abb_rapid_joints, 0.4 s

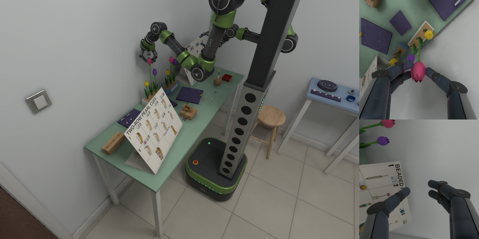R joints -3 -48 143 -1 -56 2, 381 -213 384, 98 2 -18, 18 0 98, 36, tips 0 -27 145, 12 26 147, -12 26 147. L joints -5 6 116 -18 -83 -135, 554 189 339, 15 -19 -97, 78 63 0, 22, tips 0 20 145, 12 -19 146, -12 -20 146. Torso joints 838. Base. Camera -267 1138 983, 38 -62 -68, -84 -54 3
T_ROB_R: MoveAbsJ [-2.8,-47.6,143.0,-1.3,-55.7,2.1], vmax, fine, tool0;
T_ROB_R: g_MoveTo 35.9;
T_ROB_R: Set_thumb [0.0,-26.8,145.4];
T_ROB_R: Set_index [11.5,26.2,146.9];
T_ROB_R: Set_middle [-11.5,26.2,146.9];
T_ROB_L: MoveAbsJ [-5.1,5.5,115.9,-18.2,-83.3,-135.3], vmax, fine, tool0;
T_ROB_L: g_MoveTo 22.0;
T_ROB_L: Set_thumb [0.0,19.8,145.0];
T_ROB_L: Set_index [11.5,-18.8,145.8];
T_ROB_L: Set_middle [-11.5,-19.8,146.2];
Set_torso [837.7];
Set_base [0.0,0.0,0.0];

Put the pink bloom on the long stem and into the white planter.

T_ROB_R: g_MoveTo 35.8;
T_ROB_R: Set_thumb [0.0,-27.0,145.5];
T_ROB_R: Set_index [11.5,26.1,147.0];
T_ROB_R: Set_middle [-11.5,26.1,147.0];
T_ROB_L: MoveAbsJ [-4.9,4.8,114.8,-18.2,-81.5,-134.8], vmax, fine, tool0;
T_ROB_L: g_MoveTo 6.7;
T_ROB_L: Set_thumb [0.0,12.0,142.1];
T_ROB_L: Set_index [11.5,-15.0,144.7];
T_ROB_L: Set_middle [-11.5,-11.2,143.8];
